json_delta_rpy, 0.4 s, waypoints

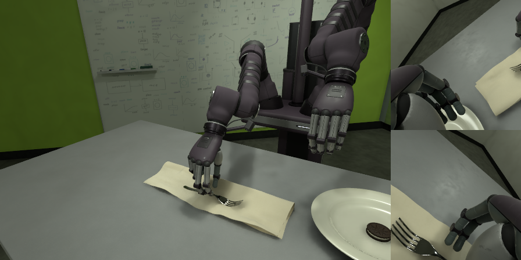R 812 52 37, 0 1 -100, 99 10 0, 22, tips 15 24 140, 24 61 140, 6 61 140, -9 32 70, -22 32 63. L 671 279 171, 0 0 -100, -100 -5 0, 28, tips 15 -21 139, 21 -63 141, 4 -63 140, -13 -64 136, -28 -67 121. Camera 1270 405 432, -70 -62 -36, -64 76 -5

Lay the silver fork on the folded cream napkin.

{"right": {"position": {"x": -21.3, "y": -17.6, "z": 56.0}, "rotation": {"roll": -0.1, "pitch": 0.1, "yaw": -0.2}, "grip": 0.20, "thumb": {"thumb_x": 0.0, "thumb_y": 0.2, "thumb_z": -0.2}, "index": {"index_x": 0.0, "index_y": 0.6, "index_z": 0.6}, "middle": {"middle_x": 0.0, "middle_y": 0.1, "middle_z": 0.0}, "ring": {"ring_x": 0.0, "ring_y": 0.0, "ring_z": 0.1}, "little": {"little_x": 0.0, "little_y": 0.0, "little_z": 0.1}}, "left": {"position": {"x": 0.0, "y": 0.1, "z": 0.0}, "rotation": {"roll": 0.1, "pitch": 0.0, "yaw": 0.0}, "thumb": {"thumb_x": 0.0, "thumb_y": -0.1, "thumb_z": 0.0}, "middle": {"middle_x": 0.1, "middle_y": -0.4, "middle_z": -0.3}, "ring": {"ring_x": 0.0, "ring_y": -0.1, "ring_z": 0.0}}}
